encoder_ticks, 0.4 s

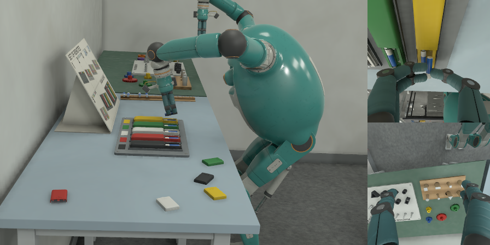R joints -40 94 104 121 -60 115 126, 283 -421 230, 0 0 -100, 0 100 0, 126, tips 0 -75 146, 12 74 147, -12 74 147. L joints 115 100 -92 114 -69 88 -49, 389 366 43, -28 -3 -96, 8 -100 1, 4, tips 0 11 130, 12 -10 130, -12 -10 131. Torso joints 357. Base. Camera 347 2093 537, 0 -96 -29, -100 -2 6
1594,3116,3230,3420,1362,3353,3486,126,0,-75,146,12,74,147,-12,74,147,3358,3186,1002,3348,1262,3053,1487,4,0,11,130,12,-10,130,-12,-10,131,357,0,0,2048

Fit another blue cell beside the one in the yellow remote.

1593,3116,3230,3421,1362,3353,3486,126,0,-75,146,12,74,147,-12,74,147,3355,3183,1001,3352,1254,3049,1495,0,0,6,127,12,-7,128,-12,-6,129,358,0,0,2048
